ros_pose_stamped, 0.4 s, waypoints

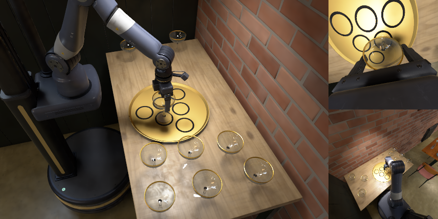R 441 -233 131, 0 0 -100, -1 -100 0, 101. Base. Camera 243 -945 888, 18 65 -74, 96 -27 -1
pose: {position: {x: 0.4406, y: -0.2326, z: 0.1307}, orientation: {x: -1.000, y: 0.004, z: 0.002, w: 0.002}}
gripper: {position: 0.1007}
base: {forward: 0.0000, left: 0.0000, turn_left: 0.000}

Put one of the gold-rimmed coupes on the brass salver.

pose: {position: {x: 0.4396, y: -0.2333, z: 0.1274}, orientation: {x: -1.000, y: 0.004, z: 0.002, w: 0.001}}
gripper: {position: 0.0981}
